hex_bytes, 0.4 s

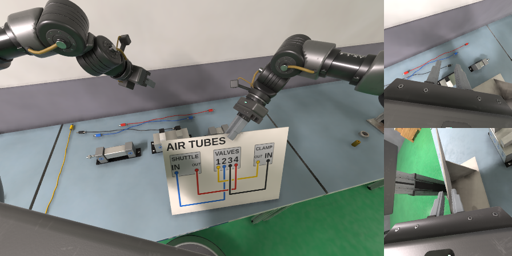R 124 407 321, -55 68 -48, -12 50 86, 18. L -163 342 508, 29 75 59, 90 0 -44, 33. Base. Head 12 50. Camera 670, 0 76 65, 100 0 0

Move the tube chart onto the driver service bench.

8028088F0800800800D54800800800800800800B2F800800800800800
